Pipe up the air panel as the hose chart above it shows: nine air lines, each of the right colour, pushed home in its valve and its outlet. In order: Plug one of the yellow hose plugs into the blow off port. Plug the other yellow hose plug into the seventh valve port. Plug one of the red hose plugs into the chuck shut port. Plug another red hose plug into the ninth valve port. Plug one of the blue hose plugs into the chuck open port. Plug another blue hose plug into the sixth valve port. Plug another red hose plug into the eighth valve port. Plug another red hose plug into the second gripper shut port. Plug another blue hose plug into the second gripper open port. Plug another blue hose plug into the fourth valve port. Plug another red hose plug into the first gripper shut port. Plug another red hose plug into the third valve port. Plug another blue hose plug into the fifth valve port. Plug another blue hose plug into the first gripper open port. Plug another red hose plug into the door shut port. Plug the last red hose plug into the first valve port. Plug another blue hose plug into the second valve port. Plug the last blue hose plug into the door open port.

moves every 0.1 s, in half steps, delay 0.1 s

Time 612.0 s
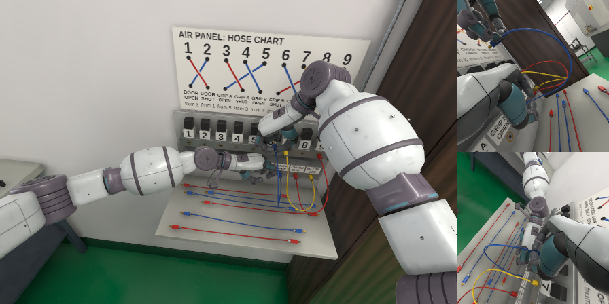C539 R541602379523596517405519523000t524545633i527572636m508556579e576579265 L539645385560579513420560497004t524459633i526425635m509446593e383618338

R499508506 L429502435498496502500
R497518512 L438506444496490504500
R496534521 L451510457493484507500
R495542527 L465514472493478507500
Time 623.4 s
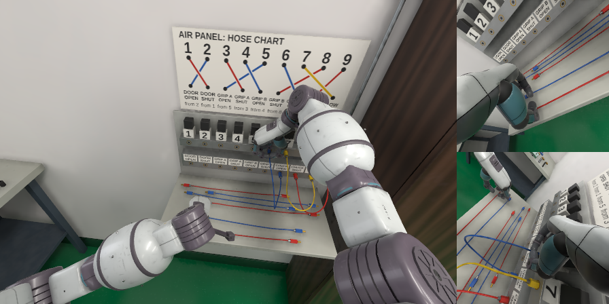C539 R543624397523596517404519523000t527547633i529565635m509556580e560582278 L479667352484598510499510401006t524460633i527423635m509446593e385662296

R501498506t498488501i498516500m500499511
R498492500t498487501i497517501m500501508
R497492490t499494500i498508500m500501504
R496486484i499502500 L500500504
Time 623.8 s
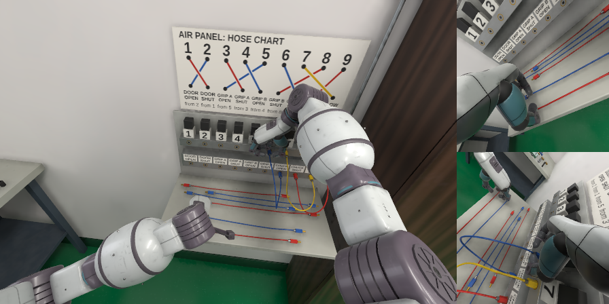C539 R543623398523596517404519523013t524535633i526581635m509554592e560582278 L479668353484598510499510400012t524465633i526419635m509446593e385662296

R494472483 L503498512
R489466473 L505500528
R485470455i500499500 L505506546
R485478433e557514450 L505508560e505486524
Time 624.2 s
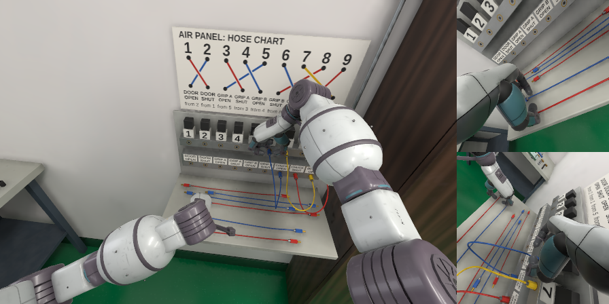C539 R541618392523596517405519523013t524535633i526582635m509555593e564582275 L480668357484598510499510401012t524465633i526419635m509446593e385662297

R486484411e567520434 L508508570e507484527
R489492397e570526424 L508504572e509484527
R488500389 L509506563e510486521
R495506398498504502500 L508504551e508488517
